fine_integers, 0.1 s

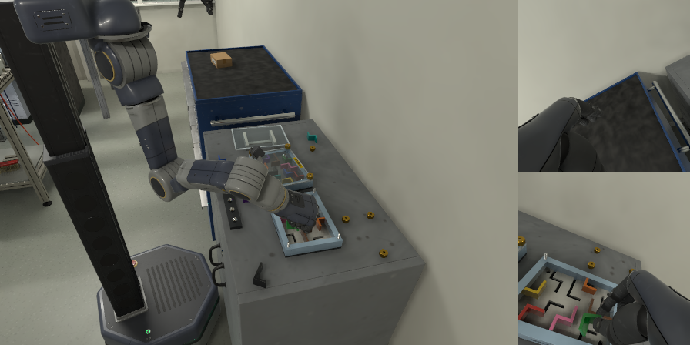R 353 -512 67, 13 21 -97, 93 -37 4, 0, tips 15 39 124, 16 55 126, 6 45 64, -10 42 57, -22 41 52. L 398 310 383, 0 0 -100, -100 0 0, 96, tips 15 12 123, 21 -106 124, 4 -106 125, -13 -107 122, -28 -104 102. Base. Camera 17 -979 643, 36 72 -60, 90 -44 0
35339,-51190,6731,-24892,-17064,-3502,0,1488,3925,12444,1618,5486,12570,622,4476,6433,-992,4158,5746,-2175,4148,5212,39833,31030,38278,22208,-22197,-33,9600,1502,1198,12309,2111,-10567,12423,399,-10621,12530,-1255,-10690,12154,-2815,-10437,10222,0,0,0

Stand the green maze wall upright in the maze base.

35029,-51509,6610,-23836,-16778,-5099,0,1591,4652,12230,1730,4789,12346,620,4478,6424,-1041,4111,5815,-2102,4062,5259,39820,31030,38287,22217,-22204,-27,9600,1501,1197,12309,2112,-10565,12424,399,-10618,12530,-1256,-10691,12154,-2816,-10435,10223,-15,6,1
